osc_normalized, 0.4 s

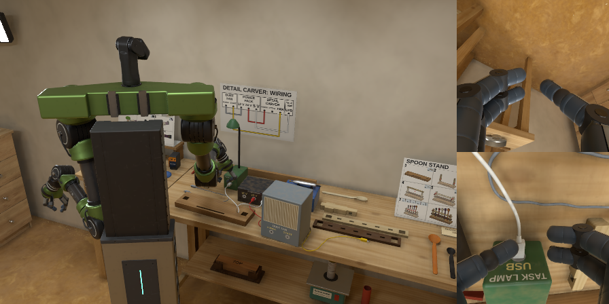R 641 -338 924, 16 6 -99, 33 94 11, 27, tips 0 -23 129, 12 22 130, -12 21 130. L 326 449 988, 31 3 -95, -9 100 0, 15, tips 0 17 145, 12 -16 146, -12 -16 146. Base. Camera -1367 -252 2030, 91 -5 -42, -6 -100 0

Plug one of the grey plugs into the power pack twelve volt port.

[0.015, 0.261, 0.061, -0.027, 0.007, 0.428, 0.58, 0.000, 0.001, 0.006, 0.000, -0.002, 0.007, 0.000, 0.005, 0.009, 0.000, 0.000, 0.000, 0.000, 0.000, 0.000, 0.75, 0.000, 0.000, 0.000, 0.000, 0.000, 0.000, 0.000, 0.000, 0.000, 0.000, 0.000, 0.000]
